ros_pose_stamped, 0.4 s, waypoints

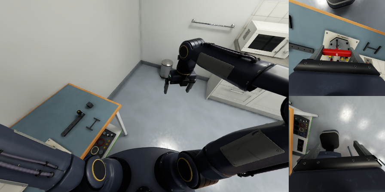R 394 -207 370, 0 0 -100, 0 -100 0, 110. L 162 528 145, 1 0 -100, -95 31 -1, 83. Base. Camera 47 -5 774, 62 -5 -78, -8 -100 0
right_pose: {position: {x: 0.3943, y: -0.2065, z: 0.3700}, orientation: {x: 1.000, y: -0.001, z: -0.001, w: 0.000}}
right_gripper: {position: 0.1100}
left_pose: {position: {x: 0.1624, y: 0.5278, z: 0.1449}, orientation: {x: -0.588, y: 0.809, z: -0.001, w: 0.005}}
left_gripper: {position: 0.0833}
base: {forward: 0.0000, left: 0.0000, turn_left: 0.000}

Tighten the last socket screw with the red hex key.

right_pose: {position: {x: 0.3944, y: -0.2066, z: 0.3701}, orientation: {x: 1.000, y: 0.000, z: -0.001, w: 0.000}}
left_pose: {position: {x: 0.1629, y: 0.5275, z: 0.1377}, orientation: {x: -0.595, y: 0.804, z: -0.001, w: 0.004}}
left_gripper: {position: 0.0734}
